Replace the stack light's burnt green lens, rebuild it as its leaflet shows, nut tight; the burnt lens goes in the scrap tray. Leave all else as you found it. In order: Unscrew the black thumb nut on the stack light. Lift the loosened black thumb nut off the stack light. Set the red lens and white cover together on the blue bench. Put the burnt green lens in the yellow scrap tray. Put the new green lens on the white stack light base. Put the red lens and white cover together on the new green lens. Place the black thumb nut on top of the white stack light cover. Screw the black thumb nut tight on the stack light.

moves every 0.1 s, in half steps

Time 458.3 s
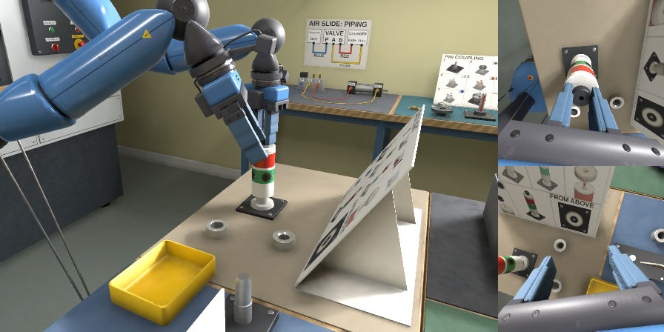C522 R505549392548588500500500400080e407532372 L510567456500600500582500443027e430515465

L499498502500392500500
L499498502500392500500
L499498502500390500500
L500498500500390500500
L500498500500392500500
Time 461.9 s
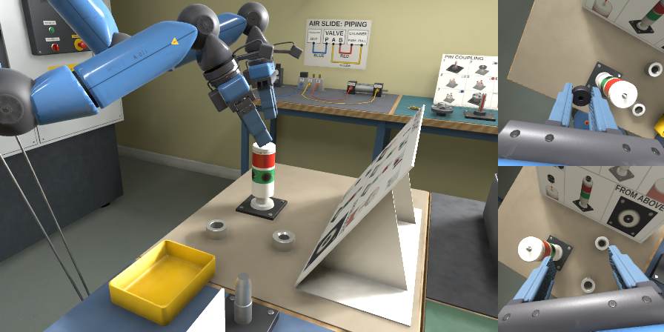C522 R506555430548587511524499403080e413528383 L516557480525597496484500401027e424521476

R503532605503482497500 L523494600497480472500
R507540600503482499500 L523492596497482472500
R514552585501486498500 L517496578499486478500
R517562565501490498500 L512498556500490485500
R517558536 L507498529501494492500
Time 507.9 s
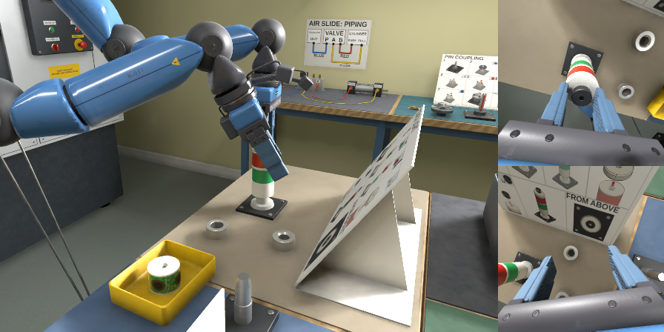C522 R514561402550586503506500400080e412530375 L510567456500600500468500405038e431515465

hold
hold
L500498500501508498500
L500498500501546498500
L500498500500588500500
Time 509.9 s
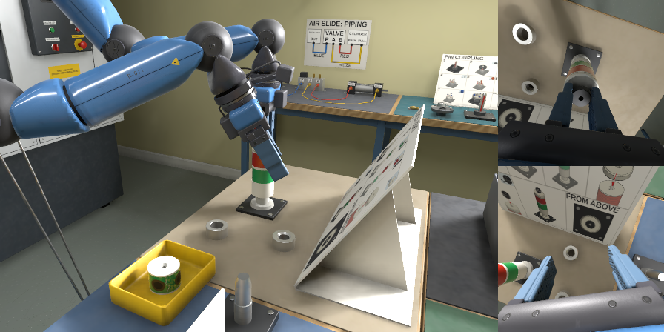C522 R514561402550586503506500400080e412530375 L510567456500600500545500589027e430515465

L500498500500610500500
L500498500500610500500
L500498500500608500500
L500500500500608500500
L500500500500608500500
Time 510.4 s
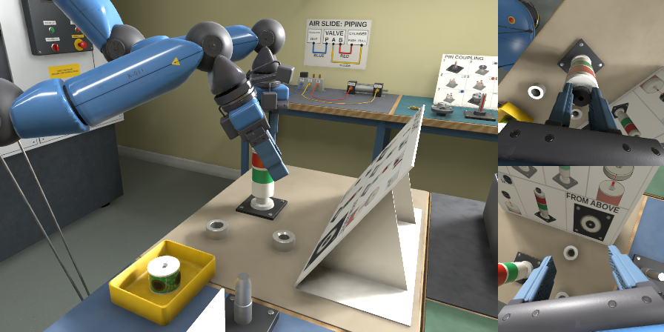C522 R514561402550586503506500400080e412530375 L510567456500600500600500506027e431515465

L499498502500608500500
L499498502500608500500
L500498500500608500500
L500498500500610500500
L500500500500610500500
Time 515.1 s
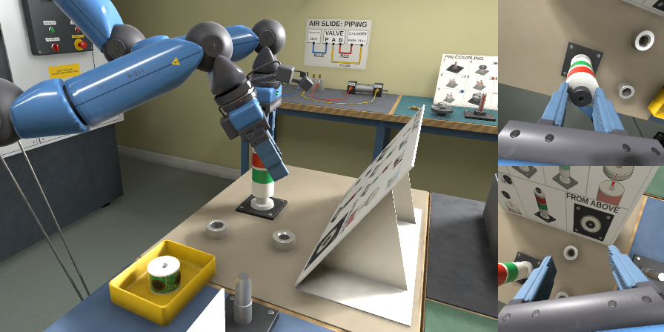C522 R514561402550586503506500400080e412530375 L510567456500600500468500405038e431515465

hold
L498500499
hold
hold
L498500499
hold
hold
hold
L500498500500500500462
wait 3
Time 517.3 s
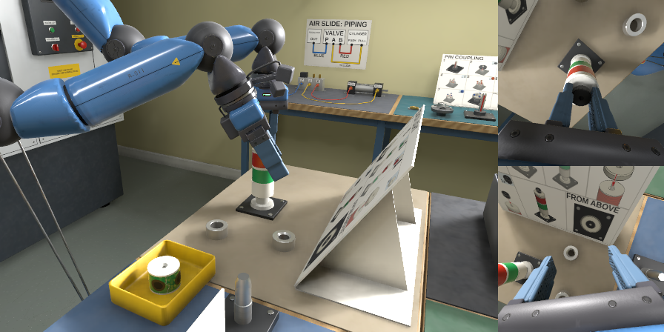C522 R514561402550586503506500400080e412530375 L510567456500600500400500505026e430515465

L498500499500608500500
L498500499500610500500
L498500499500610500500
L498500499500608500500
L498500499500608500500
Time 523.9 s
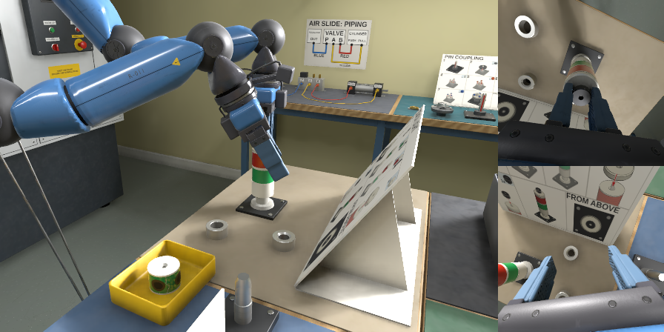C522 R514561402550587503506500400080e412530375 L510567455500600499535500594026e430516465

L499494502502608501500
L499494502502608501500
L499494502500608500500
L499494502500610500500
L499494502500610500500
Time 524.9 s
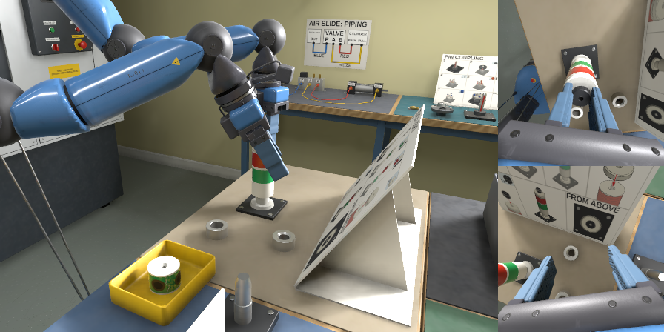C522 R514561402550586503506500400080e412530375 L510567456500600500564500423027e431515465

L498496499500612500500
L498496499500604500500
L498498499500564500500
L497498501500522500500
hold
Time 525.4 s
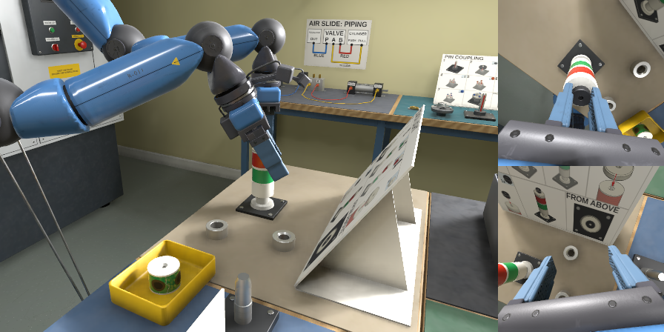C522 R514561402550586503506500400080e411530375 L510567456500600500511500401026e431515465

hold
L498498499500502500540
L498498499500502500540
L498498499500502500540
L497498501500502500540
L497500501500502500528
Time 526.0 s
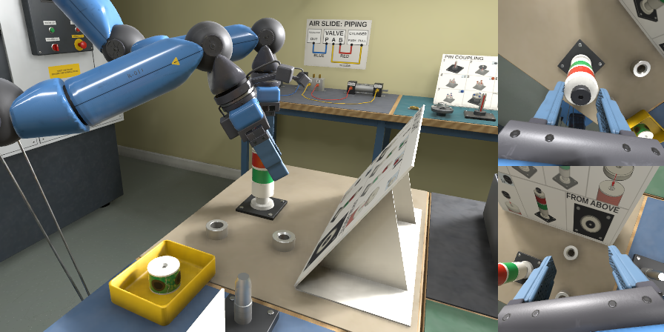C522 R514560402550586503506500400080e411530375 L510567456500600500510500400056e430515465

L500500500
hold
hold
L500484500
L497460501499498497500
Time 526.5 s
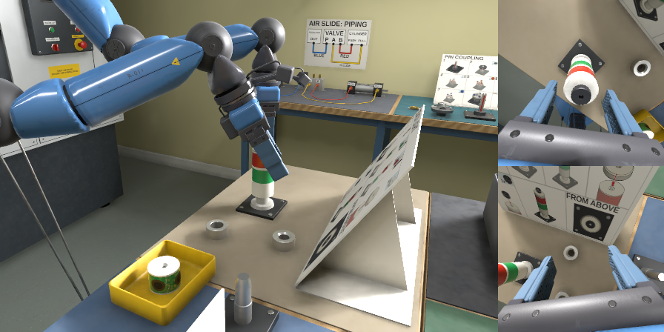C522 R514561402550586503506500400080e411530375 L510566456500600500509500400070e431515465

L489444510500496489500
L472444527502494481500
L453456545503490475500
L439472558504488471500
L432484564505486469500
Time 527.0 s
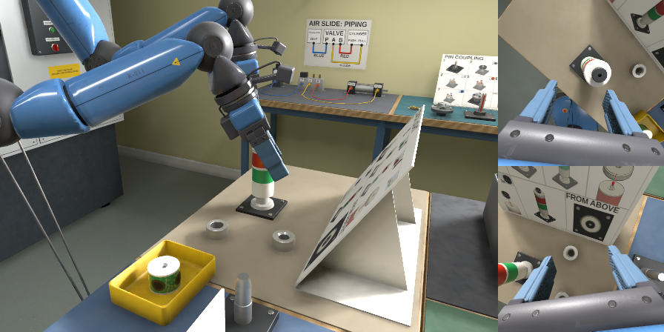C522 R514561402550587503506500400080e412530375 L500553464519598503516500401070e415526468

L431494565507486470500
L440500556507486475500
L454500543505490480500
L472500527503494488500
hold
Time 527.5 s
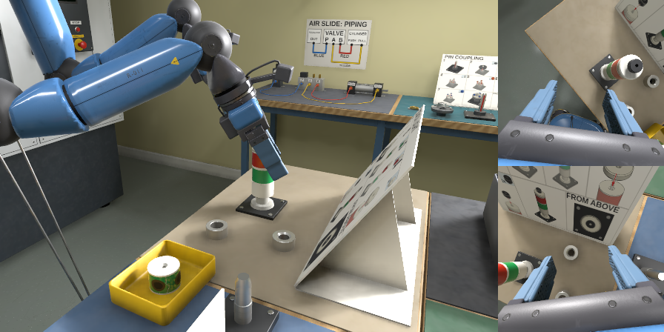C522 R514560402550586503506500400080e412530375 L486552477539591510527500404070e392534471

hold
hold
hold
hold
L497498501
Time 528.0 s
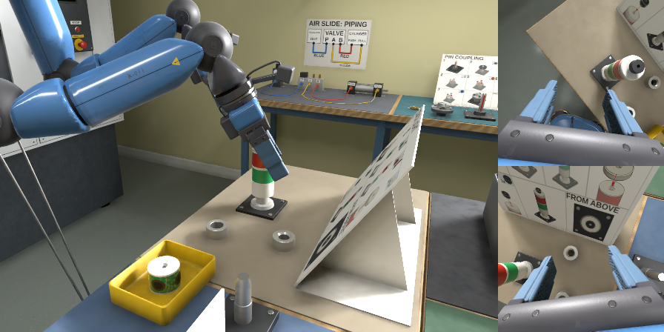C522 R514561402550586503506500400080e412530375 L486552477539591511527500404070e392534471

hold
hold
hold
hold
hold
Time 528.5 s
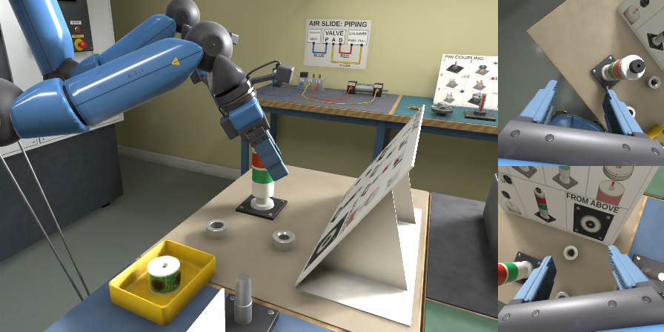C522 R514561402550586503506500400080e411530375 L486552478539591511527500404070e391534471

hold
hold
hold
hold
hold
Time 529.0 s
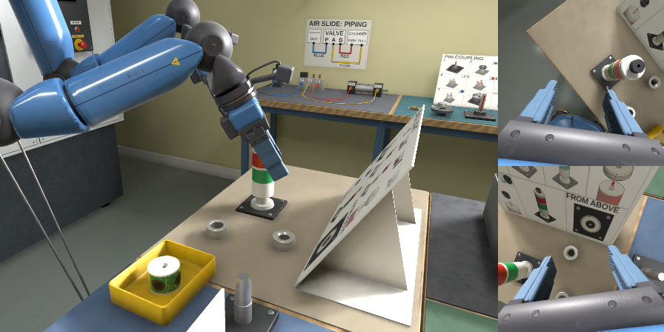C522 R514560402550586503506500400080e411530375 L486552478539591511527500404070e391534471

done
